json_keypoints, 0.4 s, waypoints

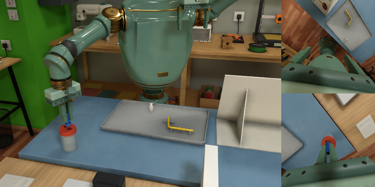R 546 -498 952, -1 0 -100, 53 -85 -1, 11. L 343 59 1194, 0 0 -100, 0 -100 0, 110. Base. Camera 1391 -465 1421, -87 24 -43, 27 96 -1
{"right": {"points": [546.2, -498.7, 1071.7, 537.4, -485.2, 951.7, 553.7, -511.2, 951.6]}, "left": {"points": [343.0, 58.7, 1314.0, 342.9, -6.2, 1194.0, 342.8, 123.8, 1194.1]}, "base": [0.0, 0.0, 0.000]}

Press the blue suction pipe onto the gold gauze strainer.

{"right": {"points": [546.2, -497.9, 1067.2, 540.6, -489.3, 947.3, 551.3, -506.2, 947.2]}, "left": {"points": [343.5, 58.5, 1315.0, 343.4, -6.4, 1195.0, 343.3, 123.6, 1195.0]}, "base": [0.2, -0.1, 0.000]}
